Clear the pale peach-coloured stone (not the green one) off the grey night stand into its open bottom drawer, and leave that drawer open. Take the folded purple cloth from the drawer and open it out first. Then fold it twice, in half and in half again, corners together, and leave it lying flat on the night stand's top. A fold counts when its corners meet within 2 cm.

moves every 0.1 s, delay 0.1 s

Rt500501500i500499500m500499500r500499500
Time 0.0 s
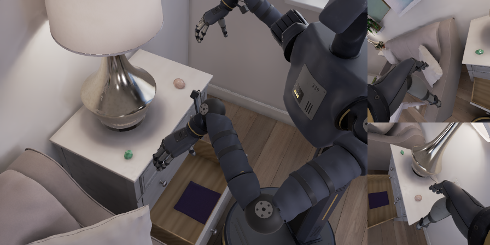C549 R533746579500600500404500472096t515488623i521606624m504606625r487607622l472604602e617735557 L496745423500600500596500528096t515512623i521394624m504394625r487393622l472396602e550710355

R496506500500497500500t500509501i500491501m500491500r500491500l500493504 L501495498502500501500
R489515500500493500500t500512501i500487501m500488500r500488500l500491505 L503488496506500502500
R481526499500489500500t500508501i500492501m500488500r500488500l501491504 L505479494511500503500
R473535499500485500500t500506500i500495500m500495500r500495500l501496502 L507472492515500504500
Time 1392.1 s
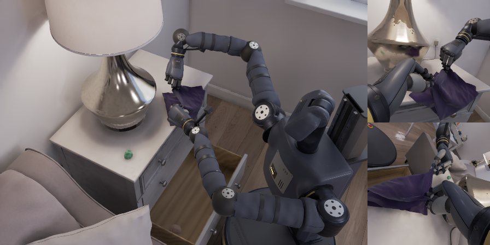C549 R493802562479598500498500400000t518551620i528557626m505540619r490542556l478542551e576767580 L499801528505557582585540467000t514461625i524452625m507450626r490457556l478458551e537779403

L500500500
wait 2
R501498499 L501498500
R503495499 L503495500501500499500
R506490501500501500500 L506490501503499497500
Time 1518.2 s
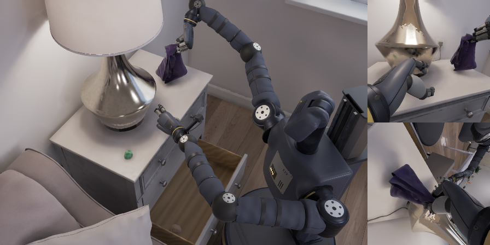C549 R490771587417551478548547426000t514540626i516553626m506545563r490543556l478542551e576768581 L489801518503560580582544464058t511478624i522396625m504413625r490457556l478458551e537777397

hold
R501499500498500502500
R501498500495501503500
R501498500494501504500
R500498500494501504500
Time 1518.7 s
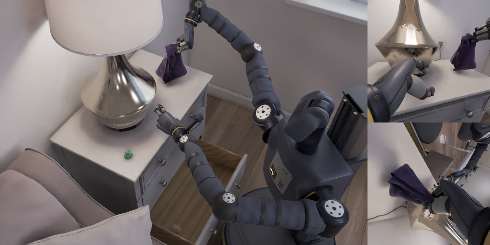C549 R490770587415547477546545423000t514540626i516553626m506545563r490543556l478542551e577769581 L489801518503560580582544464058t511478624i522396625m504413625r490457556l478458551e537777397

R500498500494501504500
R501498500494502503500
R501498500494502503500
R501498500494501504500
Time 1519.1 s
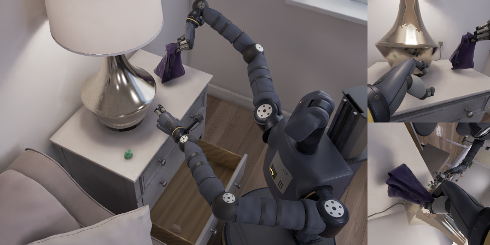C549 R490769587412540475542540418000t514540626i516553626m506545563r490543556l478542551e580771581 L489801518503560580582544464058t511478624i522396625m504413625r490457556l478458551e537777397

R500498500494501504500
R500498500494501504500
R501498500494501504500
R501499500494501504500
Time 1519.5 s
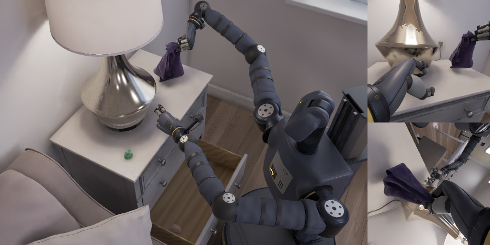C549 R490768587409532473538535414000t514540626i516553626m506545563r490543556l478542551e582772582 L489801518503560580582544464058t511478624i522396625m504413625r490457556l478458551e537777397

R500499499494502504500
R500498499494502504500
R501498500494501504500
R501498500494501503500
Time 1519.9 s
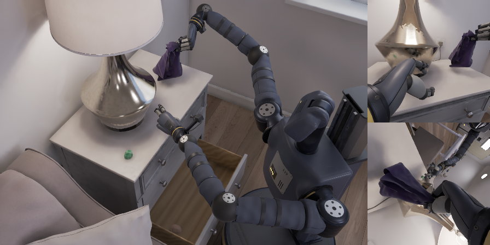C549 R490767587407524472534529410000t514540626i516553626m506545563r490543556l478542551e586774582 L489801518503560580582544464058t511478624i522396625m504413625r490457556l478458551e537777397

R501498500493501503500
R500498500493501504500
R500498499494501504500
R501498499494502504500
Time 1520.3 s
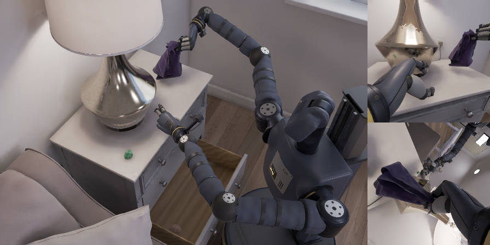C549 R490766587405516472531521407000t514540626i516553626m506545563r490543556l478542551e588776582 L489801518503560580582544464058t511478624i522396625m504413625r490457556l478458551e537777397

R501498500494502504500
R501498500494501504500
R500499499494501504500
R500499500494501504500
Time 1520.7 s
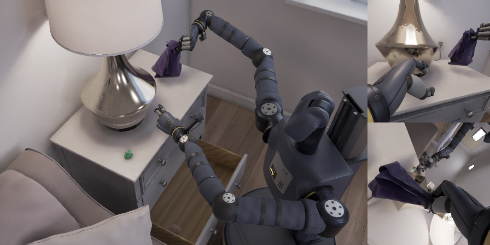C549 R490765587404508473528514405000t514540626i516553626m506545563r490543556l478542551e591778583 L489801518503560580582544464058t511478624i522396625m504413625r490457556l478458551e537777397

R501498500494501504500
R500498499494501504500
R500498499494501503500
R500498500494502503500
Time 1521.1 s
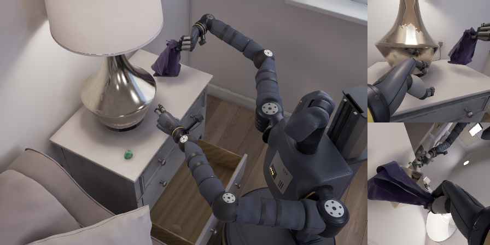C549 R490765587403500474526507404000t514540626i516553626m506545563r490543556l478542551e593780583 L489801518503560580582544464058t511478624i522396625m504413625r490457556l478458551e537777397

R501498500494502504500
R501498499494501504500
R500499499495501504500
R500499499496501503500
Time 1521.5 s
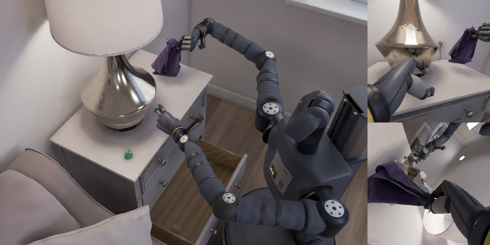C549 R490764587403492477523499403000t514540626i516553626m506545563r490543556l478542551e595782583 L489801518503560580582544464058t511478624i522396625m504413625r490457556l478458551e537777397

R500499499497501502500
hold
R501499500500500500500
hold
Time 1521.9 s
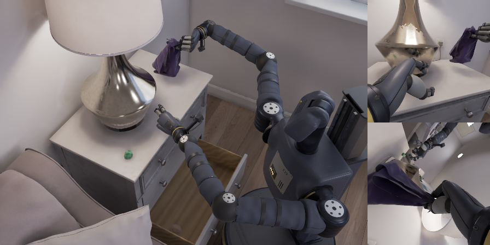C549 R490763587403489478522496403000t514540626i516553626m506545563r490543556l478542551e596783582 L489801518503560580582544464058t511478624i522396625m504413625r490457556l478458551e537777397

R500500500
hold
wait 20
R502499498500499500500 L501498498501500499500
R504497496500498500500 L502495496502500497500
